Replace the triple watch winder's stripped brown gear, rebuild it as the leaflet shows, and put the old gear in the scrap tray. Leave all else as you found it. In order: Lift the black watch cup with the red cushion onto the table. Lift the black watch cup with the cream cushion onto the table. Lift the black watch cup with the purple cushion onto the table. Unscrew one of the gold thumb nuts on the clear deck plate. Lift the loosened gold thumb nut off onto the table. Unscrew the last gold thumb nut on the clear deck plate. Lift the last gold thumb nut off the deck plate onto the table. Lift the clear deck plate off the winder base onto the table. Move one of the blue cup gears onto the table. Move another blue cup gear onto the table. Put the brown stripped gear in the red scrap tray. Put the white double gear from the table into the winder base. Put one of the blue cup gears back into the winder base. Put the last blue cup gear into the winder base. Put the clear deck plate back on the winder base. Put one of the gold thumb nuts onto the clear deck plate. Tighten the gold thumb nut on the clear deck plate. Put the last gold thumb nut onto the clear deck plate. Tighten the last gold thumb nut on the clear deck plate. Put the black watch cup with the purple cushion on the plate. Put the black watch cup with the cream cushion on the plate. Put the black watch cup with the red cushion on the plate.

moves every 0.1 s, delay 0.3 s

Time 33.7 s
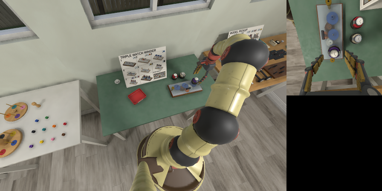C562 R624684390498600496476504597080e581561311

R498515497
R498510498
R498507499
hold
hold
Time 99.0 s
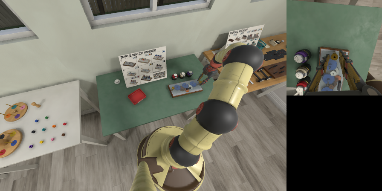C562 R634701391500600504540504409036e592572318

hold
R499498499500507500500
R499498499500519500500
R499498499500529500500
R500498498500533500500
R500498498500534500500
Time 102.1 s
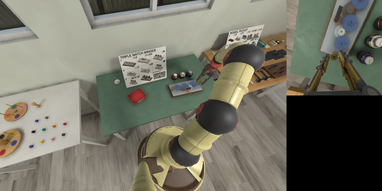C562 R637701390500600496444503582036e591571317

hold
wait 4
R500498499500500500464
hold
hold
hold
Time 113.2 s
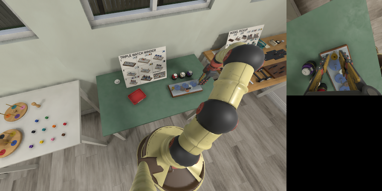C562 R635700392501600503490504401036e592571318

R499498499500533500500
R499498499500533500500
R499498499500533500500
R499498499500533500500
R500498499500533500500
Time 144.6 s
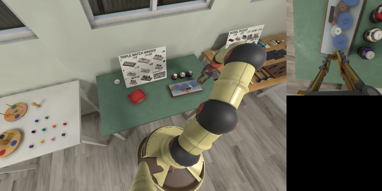C562 R637700390500600497447503585023e591570317

R499497499500457500500
R499497499500457500500
R499497499500457500500
R499497499500457500500
R499497499500457500500
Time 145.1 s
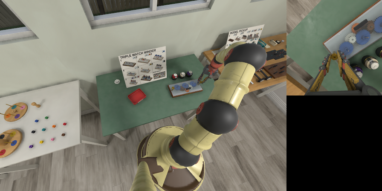C562 R637700391502600498404503527023e591570317

R499497499500457500500
R499497499500457500500
R499497499500457500500
R499497499501457500500
R499497499501457500500
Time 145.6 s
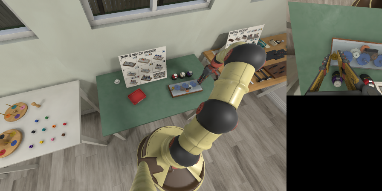C562 R636700392503600500411503454023e592571317

R499497499500457500500
R499497499500457499500
R499497499501457499500
R499497498501457500500
R499497498500457500500
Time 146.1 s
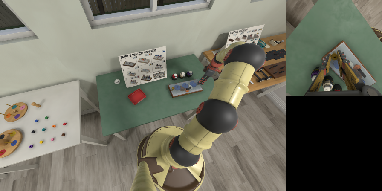C562 R635700392502600502466503406023e592571318

R499497498500466500500
R499497498501482500500
hold
hold
R499497499500500500500
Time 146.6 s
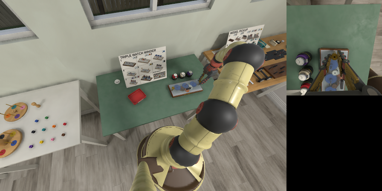C562 R634700391500600503536503407023e592571318

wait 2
R499498499500500500500
hold
R499497499
hold
R500496498
hold
R499498499
hold
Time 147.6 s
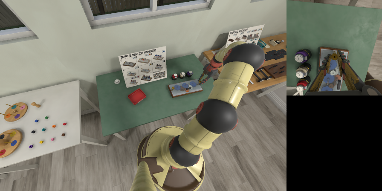C562 R634700391500600504541503409023e592571318

hold
hold
hold
hold
hold
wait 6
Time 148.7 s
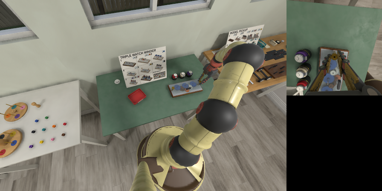C562 R634700391500600503541503409023e592571318

hold
hold
hold
hold
R499498499500500500515
R499498499500500500513
hold
hold
hold
R500498498
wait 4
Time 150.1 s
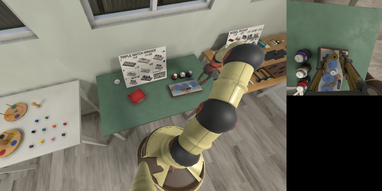C562 R634700391500600503541503409036e592571318

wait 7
R498498498501500499500
R498499498502502499500
R498499498501511499500
R499498499500524500500
R499498499500539500500
R499498499500551500500
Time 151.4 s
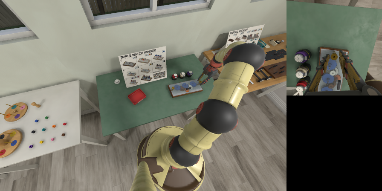C562 R634700391501600504540504409036e591570318

R499498498500557500500
R499497498500559500500
R499498498500559500500
R499498499500558500500
R499498499500558500500
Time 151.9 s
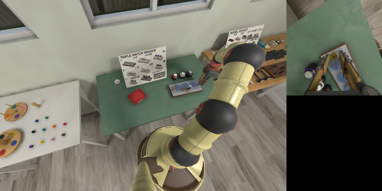C562 R635700392503600503473504404036e591570318

R499497499500559500500
R499498499500559500500
R499498499500558500500
R499498499500558500500
R499498499500559500500
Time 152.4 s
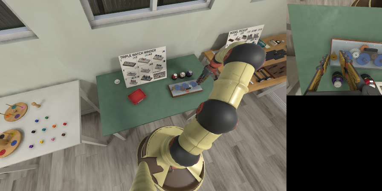C562 R636700391504600499404504473036e591570318

R500498499500559500500
R500498498500558500500
R500498498500558500500
R499498499500559500500
R499498499500559500500
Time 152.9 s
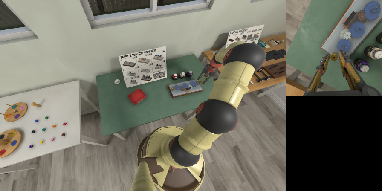C562 R637700390501600496426504568036e591570318

R499497499501558500500
R499498498501558500500
R498498499500559500500
R498498499500559500500
R499497499500558500500
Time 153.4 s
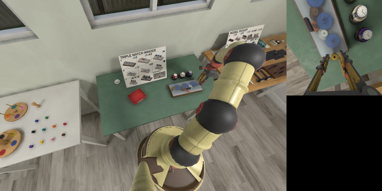C562 R636700389497600497518504598036e591570317

R500498499500558500500
R500498499500557500500
R499499500500548500500
R498499499500535500500
R498499499500519500500
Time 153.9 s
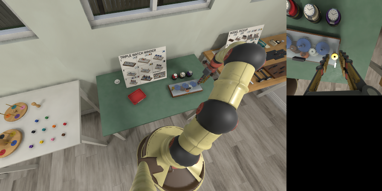C562 R635700389495600501593504536036e591570317

R499498499
hold
hold
hold
R499498499500500500483
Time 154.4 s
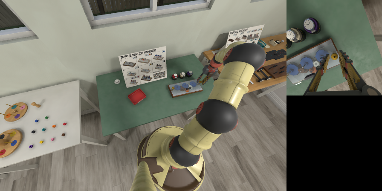C562 R634700389496600503599504484036e591570318

hold
hold
hold
hold
hold
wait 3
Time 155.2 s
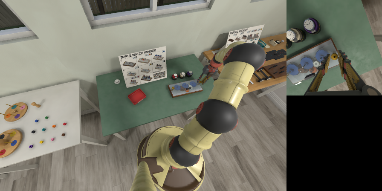C562 R634700390496600503599504484026e591570318

R499498499501500500494
R499498499501494500500
R499498499500484500500
R499499499500469500500
R498498499500456500500
R498498498500447499500
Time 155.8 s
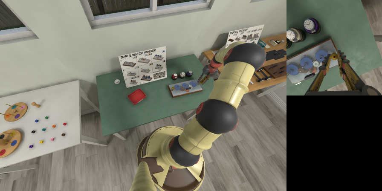C562 R634700390496600504599504487023e591570318

R498498499500444500500
R498498499500443500500
R498498498500443500500
R498498498500443500500
R498498498500443500500
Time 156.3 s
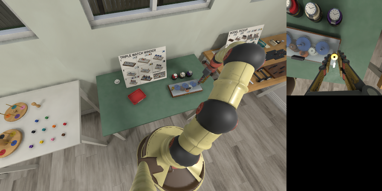C562 R635700389496600500582504557023e591570318

R498498498500443500500
R498498498500443500500
R497498498500443500500
R497498498500443500500
R497498498500443500500
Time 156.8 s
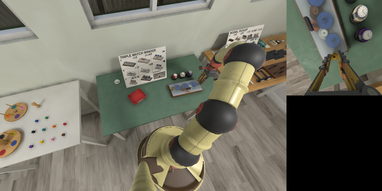C562 R637700389498600496497504600023e591570317

R497498498499443500500
R497498498499443500500
R497497498499444500500
R497497498499444500500
R498497498499443500500
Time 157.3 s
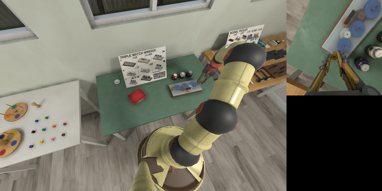C562 R637700390502600497415504553023e591570317

R498498498499443500500
R498498498500443500500
R498498498500443500500
R499499498500443500500
R499499498499444500500
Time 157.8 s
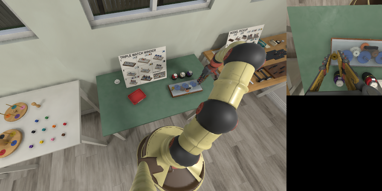C562 R636699392505600499409504459023e591570317

R499499498500444500500
R498498498500443500500
R498498498500443500500
R498498498500449500500
R499498498500460500500
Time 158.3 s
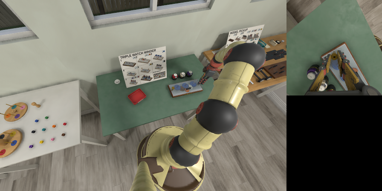C562 R635700392503600503484504401023e591570318

R499498498500474500500
R499498498500488500500
hold
hold
hold
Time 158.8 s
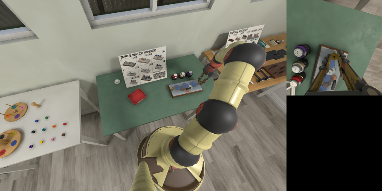C562 R634700391500600505558504418023e591570317

hold
R499497498
hold
hold
R499497498
hold
hold
R499497499
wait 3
R499497499
R499495499
R499493499
